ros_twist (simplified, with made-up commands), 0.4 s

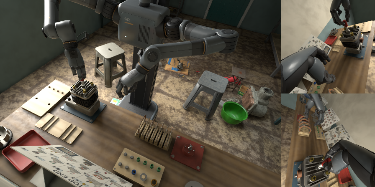R 533 -104 258, 0 0 -100, 64 77 0, 10, tips 17 33 123, 25 60 125, 6 60 124, -14 43 56. L 505 143 243, 0 0 -100, -83 56 0, 47, tips 17 -15 124, 26 -78 125, 6 -78 125, -13 -40 66. Base. Camera 1014 400 832, -65 -24 -72, -43 90 9

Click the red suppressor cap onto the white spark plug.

right_twist: {linear: {x: 0.001, y: -0.001, z: -0.020}, angular: {x: 0.00, y: 0.00, z: 0.00}}
right_gripper: {position: 0.000}
right_thumb: {thumb_x: 0.000, thumb_y: 0.000, thumb_z: 0.000}
right_index: {index_x: 0.000, index_y: 0.000, index_z: 0.000}
right_middle: {middle_x: 0.000, middle_y: 0.000, middle_z: 0.000}
right_ring: {ring_x: 0.000, ring_y: 0.000, ring_z: 0.000}
left_twist: {linear: {x: 0.000, y: 0.000, z: 0.000}, angular: {x: 0.00, y: 0.00, z: 0.00}}
left_gripper: {position: 0.047}
left_thumb: {thumb_x: 0.000, thumb_y: 0.000, thumb_z: 0.000}
left_index: {index_x: 0.000, index_y: 0.000, index_z: 0.000}
left_middle: {middle_x: 0.000, middle_y: 0.000, middle_z: 0.000}
left_ring: {ring_x: 0.000, ring_y: 0.000, ring_z: 0.000}
cmd_vel: {linear: {x: 0.000, y: 0.000}, angular: {z: 0.000}}
